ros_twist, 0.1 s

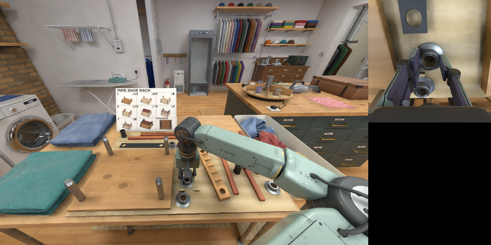R 539 -139 40, 0 0 -100, -31 -95 0, 33. Base. Camera 241 -28 510, 81 -26 -52, -31 -95 0

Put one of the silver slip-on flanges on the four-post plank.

twist: {linear: {x: 0.000, y: 0.000, z: 0.010}, angular: {x: 0.00, y: 0.00, z: 0.00}}
gripper: {position: 0.000}
cmd_vel: {linear: {x: 0.000, y: 0.000}, angular: {z: 0.00}}
